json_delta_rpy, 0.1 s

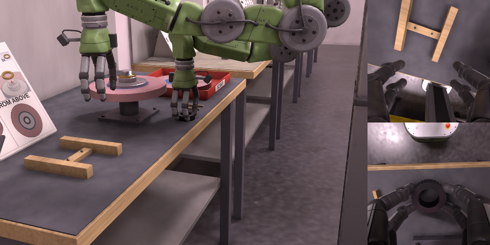R 435 -34 16, 0 0 -100, 0 100 0, 41, tips 19 -28 146, 18 29 146, -18 28 146, -18 -27 146. L 514 326 181, 0 0 -100, 29 -96 0, 80, tips 18 48 147, 18 -48 147, -18 -48 147, -18 48 147. Base. Camera -48 1185 439, 35 -88 -33, -93 -37 -2

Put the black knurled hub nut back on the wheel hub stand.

{"right": {"position": {"x": -0.3, "y": -0.4, "z": 1.9}, "grip": 0.21}}
